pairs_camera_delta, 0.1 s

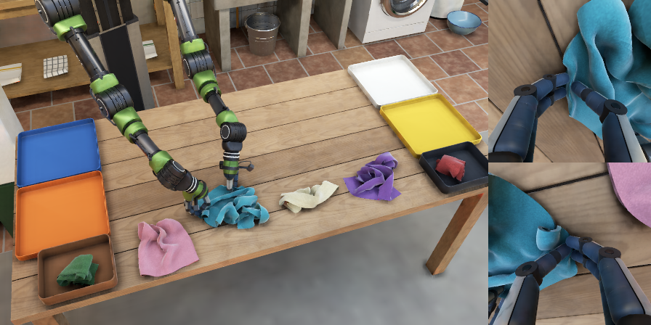R -171 178 1690, 1 67 74, -98 15 -13, 0, tips 0 -7 146, 12 4 146, -12 8 147. L -48 93 1766, 1 68 73, -16 73 -67, 3, tips 0 11 146, 12 -9 147, -12 -11 147. Base. Camera 1393, 0 -67 -74

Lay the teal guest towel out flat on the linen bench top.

R: position x=-1 y=-1 z=+0 rotation rx=+0.1 ry=+0.0 rz=+0.1 grip=+1 thumb thumb_x=+0 thumb_y=+10 thumb_z=-4 index index_x=+0 index_y=-5 index_z=-2 middle middle_x=+0 middle_y=-9 middle_z=-3 | L: position x=+1 y=-2 z=-1 rotation rx=+0.2 ry=-0.1 rz=+0.1 grip=-3 thumb thumb_x=+0 thumb_y=-10 thumb_z=-4 index index_x=+0 index_y=+7 index_z=-2 middle middle_x=+0 middle_y=+8 middle_z=-3 | base forward=+0 left=+0 turn_left=+0.0
